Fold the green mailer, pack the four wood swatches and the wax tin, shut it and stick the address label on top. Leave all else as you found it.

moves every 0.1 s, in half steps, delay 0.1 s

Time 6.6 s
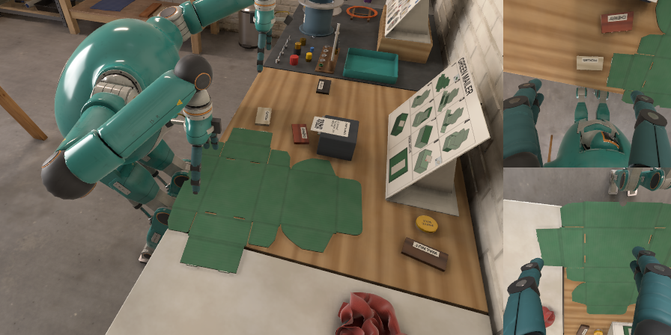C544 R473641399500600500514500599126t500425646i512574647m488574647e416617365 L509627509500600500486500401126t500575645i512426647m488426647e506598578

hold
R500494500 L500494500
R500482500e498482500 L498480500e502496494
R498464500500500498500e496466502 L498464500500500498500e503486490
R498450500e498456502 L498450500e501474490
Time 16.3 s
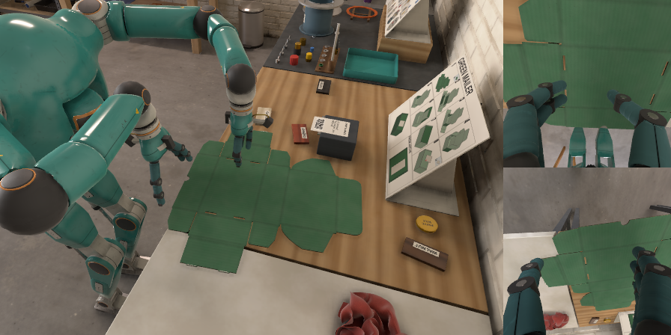C544 R452657404523597500526494596126t500425646i512574647m488574647e423595330 L494664436500600500480500402059t500539645i512462646m488462646e469601506

R490510525493494491500e526468536
R491512517492494493500e520476531
R495502512494496494500e512472525
R493512508496498498500e513486519
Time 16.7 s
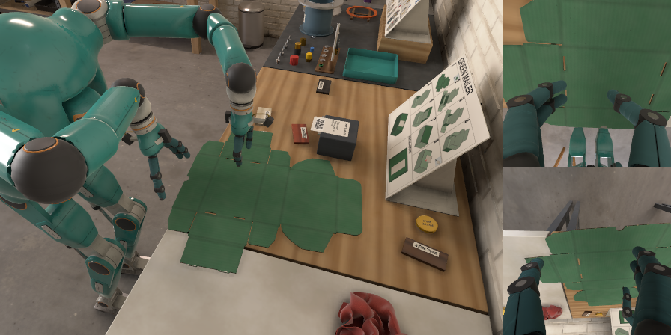C544 R450659409529595495521499598126t500425646i512574647m488574647e429587338 L494664436500600500480500402059t500539645i512462646m488462646e469601506

R498504506498498498500e507490513
Re504492506
hold
hold
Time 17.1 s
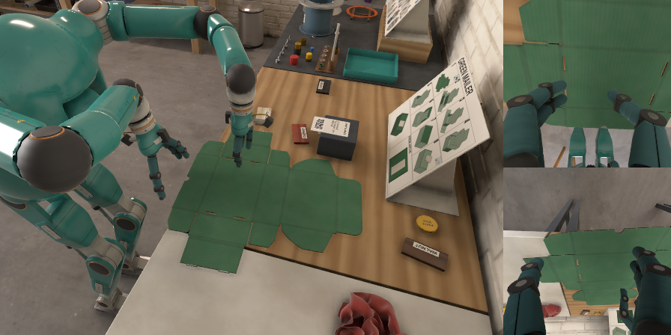C544 R450660410530595494520500598126t500425646i512574647m488574647e431585341 L494665436500600500480500402059t500539645i512462646m488462646e469601506

hold
hold
R495516512497500490500t500507500i500494500m500494500 L498512500
R490530523495500480500t500512500i500488500m500488500 L498520502
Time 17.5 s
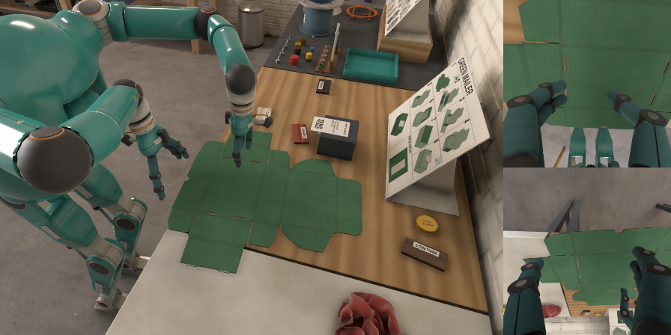C544 R450660410531595494520500598126t500425646i512574647m488574647e431585341 L494665436500600500480500402059t500539645i512462646m488462646e469602506

R486538531496500476500t500511500i500489500m500489500 L500528504
R488536531496500476500t500509499i500490499m500490499 L502526504
R488536529496500476500t500507500i500489500m500489500 L500526502
R488534527496500476500t500506500i500489500m500489500 L500524500
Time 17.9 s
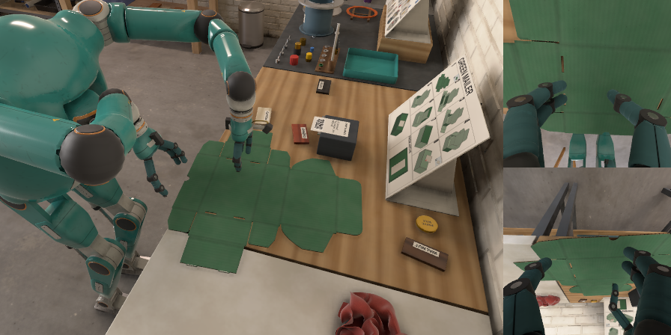C544 R448668417547588490520500598103t500439646i512559647m488559647e438592352 L494670436500600500480500402059t500539645i512462646m488462646e469604506

R491528519497500484500t500506500i500488500m500488500 L502524500
R495516508t500506500i500489500m500489500 L504522500
R500504500500500498500t500507500i500489500m500489500 L502514498
Rt500508500i500488500m500488500
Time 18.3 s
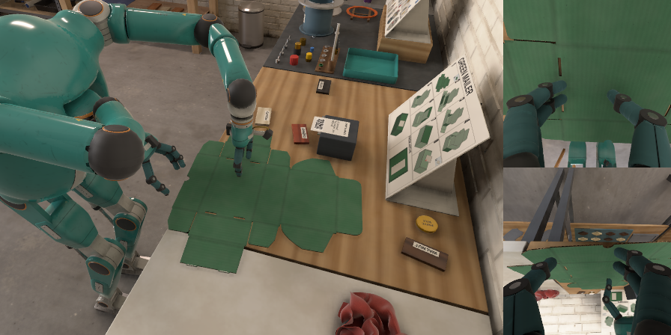C544 R447672420556582489520500598082t500446646i512546647m488546647e443600362 L495675436500600500480500402059t500539645i512462646m488462646e469607506

Rt500509500i500488500m500488500
Rt500509500i500488500m500488500
Rt500509500i500488500m500488500
Rt500509500i500488500m500488500
